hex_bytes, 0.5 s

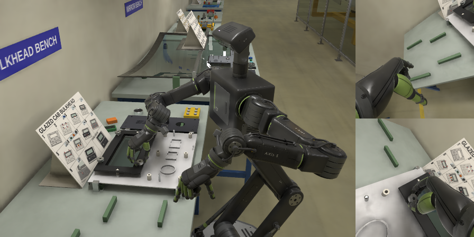R -170 760 1175, 0 100 0, -93 -1 -36, 21, tips 15 28 125, 24 63 126, 6 64 126, -10 43 56, -22 42 51. L 40 652 802, -1 100 1, 99 0 11, 69, tips 15 11 123, 15 -103 125, 6 -43 74, -10 -40 66, -22 -39 60. Base. Camera 846, -1 43 90, 100 1 0

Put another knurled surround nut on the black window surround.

80D7FD80F814804D07F198008008008008008008008008008008008008008008007FD7FB80380080080048C800800800800800800800800800800800800800800800800800800
